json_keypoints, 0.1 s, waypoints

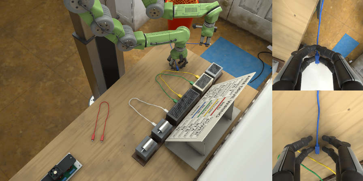R 336 189 15, 1 -1 -100, 63 77 0, 24, tips 18 -21 147, 18 20 147, -18 20 147, -18 -20 147. L 377 411 49, 2 0 -100, -44 90 0, 0, tips 18 1 146, 18 -8 147, -18 -12 145, -18 10 145. Base. Camera 787 -652 1240, -36 38 -85, 76 65 -3
{"right": {"points": [335.2, 189.7, 135.0, 322.2, 171.7, 15.0, 350.2, 206.0, 15.0], "thumb": [18.0, -20.5, 146.8], "index": [18.4, 19.7, 146.5], "middle": [-18.4, 20.2, 146.6], "ring": [-18.4, -20.2, 146.8]}, "left": {"points": [375.0, 410.8, 169.3, 372.3, 420.0, 49.3, 381.2, 402.0, 49.4], "thumb": [18.2, 1.0, 146.2], "index": [18.4, -7.7, 147.2], "middle": [-18.4, -11.7, 145.4], "ring": [-18.4, 10.3, 145.1]}, "base": [0.0, 0.0, 0.000]}

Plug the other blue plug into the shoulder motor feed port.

{"right": {"points": [334.6, 188.9, 134.2, 324.1, 173.6, 14.1, 347.9, 203.4, 14.3], "thumb": [18.9, -16.7, 146.8], "index": [18.4, 15.6, 146.5], "middle": [-18.4, 16.2, 146.6], "ring": [-18.4, -16.1, 146.8]}, "left": {"points": [375.5, 411.5, 169.3, 372.8, 420.5, 49.3, 381.7, 402.6, 49.4], "thumb": [18.3, -32.2, 121.0], "index": [18.4, 38.8, 108.0], "middle": [-18.4, 31.7, 112.9], "ring": [-18.4, -32.2, 113.0]}, "base": [0.2, 0.0, 0.001]}
